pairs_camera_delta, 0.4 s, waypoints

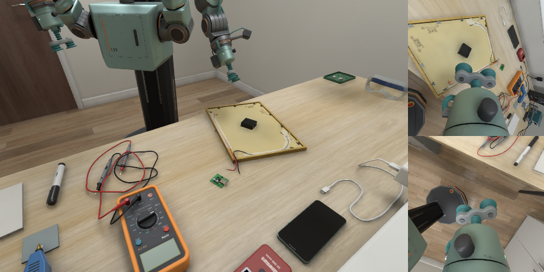R -409 -256 634, 26 85 45, -36 52 -77, 40. L 98 -182 698, 34 94 -1, -35 12 -93, 40. Camera 413, -1 -81 -58

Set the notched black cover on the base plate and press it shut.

R: position x=+1 y=+0 z=+0 rotation rx=-0.1 ry=+0.0 rz=+0.0 | L: position x=-1 y=-3 z=+2 rotation rx=-0.3 ry=+0.2 rz=-0.3
